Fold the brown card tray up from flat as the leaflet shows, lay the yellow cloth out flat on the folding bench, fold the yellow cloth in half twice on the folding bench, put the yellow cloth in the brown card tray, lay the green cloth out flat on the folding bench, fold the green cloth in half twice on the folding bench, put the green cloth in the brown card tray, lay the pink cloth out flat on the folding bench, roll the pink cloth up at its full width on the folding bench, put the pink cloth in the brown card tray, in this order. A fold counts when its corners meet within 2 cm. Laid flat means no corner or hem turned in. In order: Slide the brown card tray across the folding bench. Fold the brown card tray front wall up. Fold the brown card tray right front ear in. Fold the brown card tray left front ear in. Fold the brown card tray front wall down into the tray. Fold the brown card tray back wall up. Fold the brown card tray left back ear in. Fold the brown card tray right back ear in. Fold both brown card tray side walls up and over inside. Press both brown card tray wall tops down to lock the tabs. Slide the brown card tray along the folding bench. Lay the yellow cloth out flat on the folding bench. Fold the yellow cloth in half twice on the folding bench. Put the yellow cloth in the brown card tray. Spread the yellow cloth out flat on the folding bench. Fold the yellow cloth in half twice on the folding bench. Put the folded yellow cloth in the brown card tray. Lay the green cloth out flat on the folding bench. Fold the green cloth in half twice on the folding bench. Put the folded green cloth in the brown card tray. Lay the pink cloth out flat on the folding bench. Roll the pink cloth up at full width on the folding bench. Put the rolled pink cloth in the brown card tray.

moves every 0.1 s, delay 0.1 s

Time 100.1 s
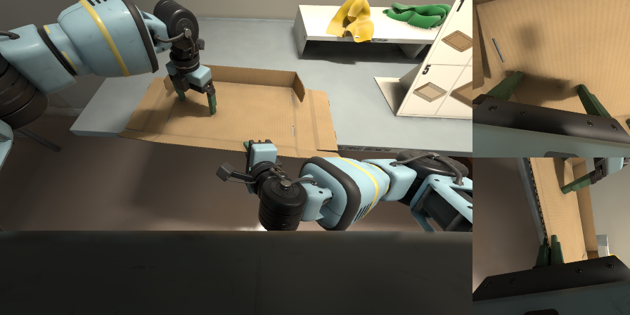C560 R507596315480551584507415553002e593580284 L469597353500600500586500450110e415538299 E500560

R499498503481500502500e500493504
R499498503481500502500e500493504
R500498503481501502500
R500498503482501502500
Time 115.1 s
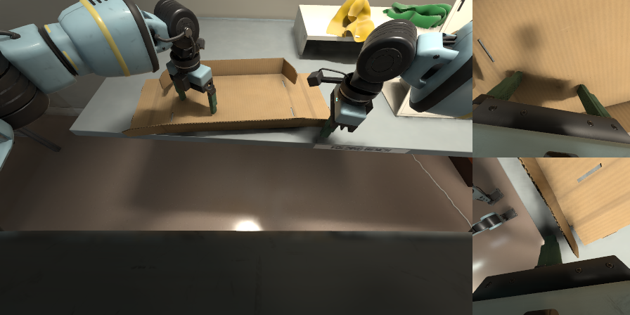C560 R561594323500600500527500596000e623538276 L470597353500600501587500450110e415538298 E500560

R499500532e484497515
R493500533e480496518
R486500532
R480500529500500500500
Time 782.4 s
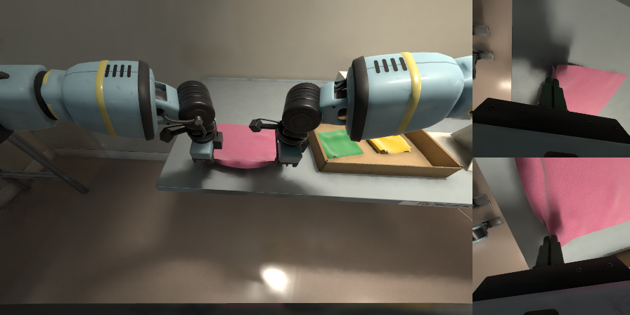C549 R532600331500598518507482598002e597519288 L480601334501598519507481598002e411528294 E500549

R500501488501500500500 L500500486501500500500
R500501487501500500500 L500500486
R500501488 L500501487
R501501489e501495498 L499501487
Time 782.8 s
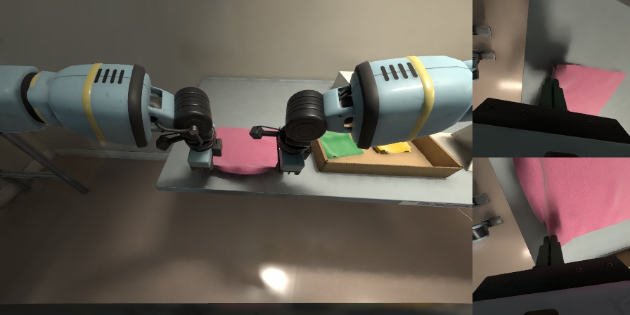C549 R532601325501598519506481598002e598519288 L480600328501598520506480598002e409527293 E500549

R501501490501500499500 L500501486500500499500
R500501490501500499515 L501501487501500499514
R500501491501500500509 L500501489501500500509
R500500493502500500516 L500501493502500500515
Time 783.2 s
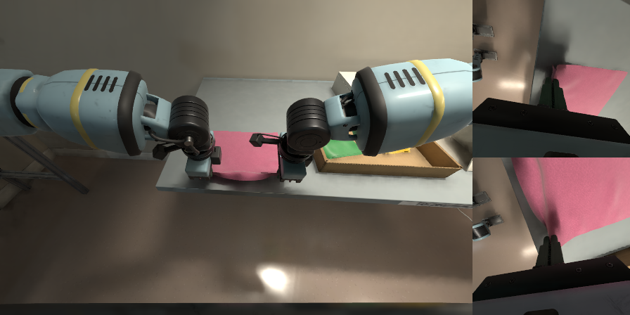C549 R532601321502598520506480598006e599517287 L480601322502598520506480598007e408527292 E500549

R500500494 L500501494
R499501494501500500513 L499501494501500500519
R499501494502500500500 L499501495502500500500
R500501494502500500511 L500501494502500500511
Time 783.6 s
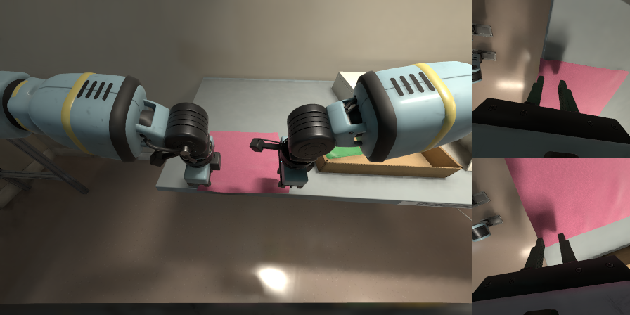C549 R532602318501597523506477597034e599517286 L480602319502597523506477597034e407526292 E500549

R500501494502500500500 L500501494
R499501495502500500500 L500501494502500500500
R499500493505500499500 L500500494506500500500
R499499492510500499500 L499499494510500499500
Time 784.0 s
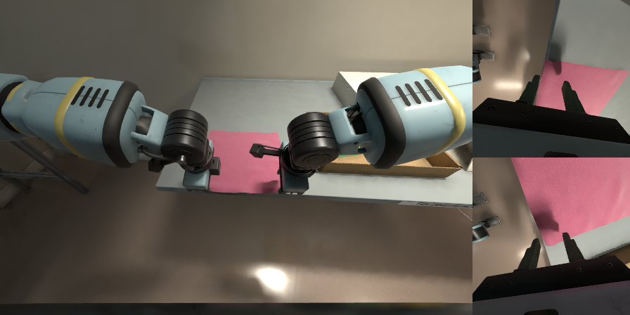C549 R532602315501597526506474596045e600517286 L480602316502597525506474596045e406526291 E500549

R499499491511500500500 L499498493511500499500e499494498
R499499491510500500500e495496500 L500498493510500499500
R500499495507500499500 L501499495506500500500
hold
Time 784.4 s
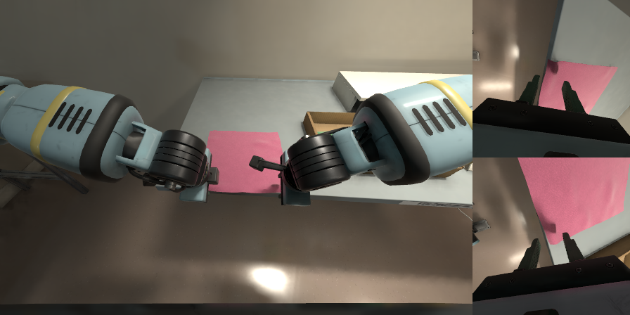C549 R531601311502592540506460591045e598515286 L480601313503592540506460591045e406524291 E500549

hold
L500500500500500500500
R500501500500500500504 L500501500501500500504
R500505501503500500500 L499505502504500500500
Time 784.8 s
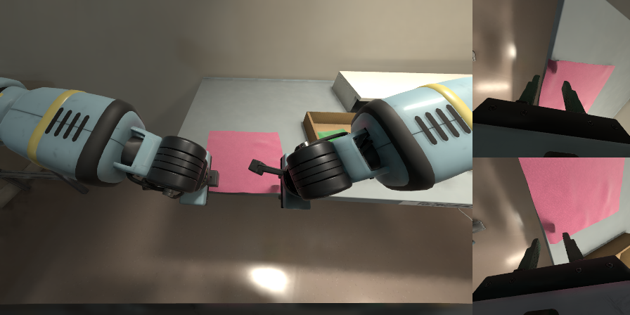C549 R531601311503591542506458590045e598514286 L480601313503591542506458591045e406524291 E500549

R500510502507500499500 L499510504507500500503
R500512504508500499500 L500512504508500500500
R501512504508500500500 L501511503508500499500
R501511503509500500500 L501511503508500499500
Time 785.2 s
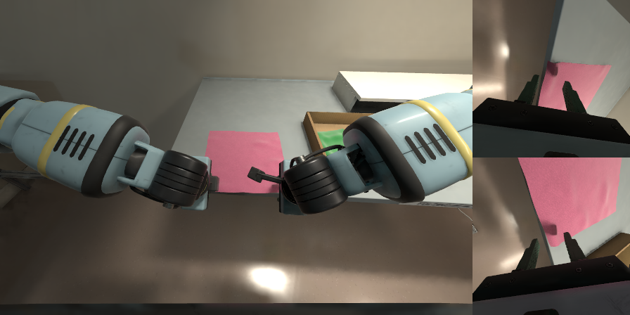C549 R531604312504587550506450587049e596517288 L480604314503587550506450587048e407527292 E500549

R500511503509500499504 L501511503509500499500
R500511503508500499500 L500511504509500500500
R500510502508500500497 L500511504508500500505
R500509501 L500509502
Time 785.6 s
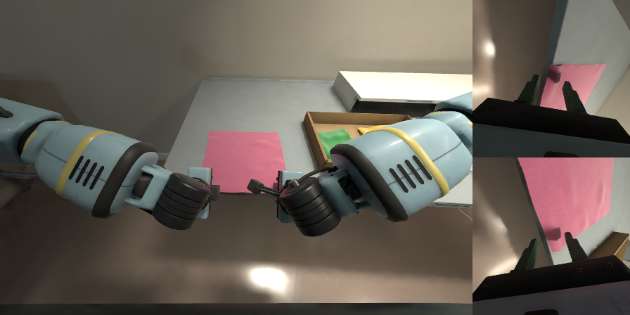C549 R532609313504579561505439579053e593523291 L480609316504579561505439579048e410532294 E500549

R500508500e500511502 L500507500501500500497e502503501
R500507500e504513501 L500506500e502501501
R501506499e505513501 L500506500e501503501
R500503497 L500504499e500504500
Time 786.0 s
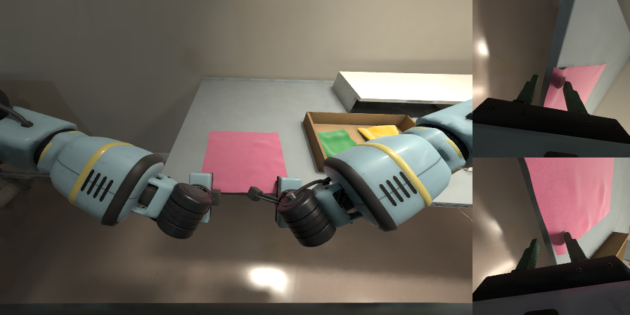C549 R532614314504577564505436577050e592529293 L480613316504577564505436577050e411535295 E500549

R500501494 L499501497e500501500
R500502494 L499501496e500500500
R500502494 L500501495e500501501
R500502494 L500500495
